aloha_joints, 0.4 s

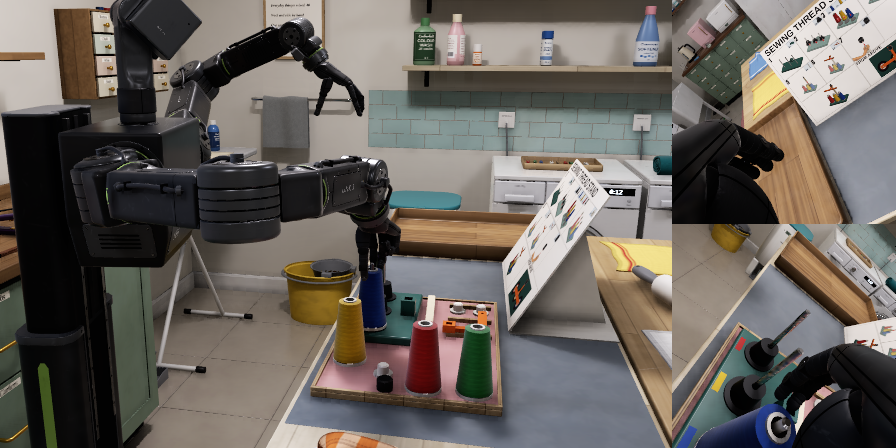R joints 99 47 -98 114 97 -49 -4, 463 -63 137, -1 0 -100, 34 94 0, 50, tips 13 8 104, 20 70 105, 5 71 105, -9 34 55, -18 33 49. L joints 30 113 1 110 110 -76 19, 393 412 366, 0 0 -100, -100 0 0, 81, tips 13 10 103, 18 -89 104, 3 -90 105, -11 -90 102, -24 -88 86. Torso joints 704. Base. Camera 436 -1170 500, -3 97 -25, 100 3 0
[0.522, 1.974, 0.014, 1.922, 1.915, -1.330, 0.340, 1.00, 0.013, 0.010, 0.103, 0.018, -0.089, 0.104, 0.003, -0.090, 0.105, -0.011, -0.090, 0.102, -0.024, -0.088, 0.086, 1.720, 0.822, -1.717, 1.995, 1.701, -0.849, -0.077, 0.62, 0.013, 0.008, 0.104, 0.020, 0.070, 0.105, 0.005, 0.071, 0.105, -0.009, 0.034, 0.055, -0.018, 0.033, 0.049, 0.704, 0.000, 0.000, 0.000]

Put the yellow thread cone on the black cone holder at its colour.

[0.521, 1.974, 0.015, 1.922, 1.915, -1.330, 0.340, 1.00, 0.013, 0.010, 0.103, 0.018, -0.089, 0.104, 0.003, -0.090, 0.105, -0.011, -0.090, 0.102, -0.024, -0.088, 0.086, 1.747, 1.063, -1.650, 2.100, 1.825, -0.958, -0.226, 0.64, 0.013, 0.007, 0.104, 0.019, 0.070, 0.105, 0.005, 0.072, 0.105, -0.008, 0.034, 0.055, -0.017, 0.033, 0.050, 0.704, 0.000, 0.000, 0.000]
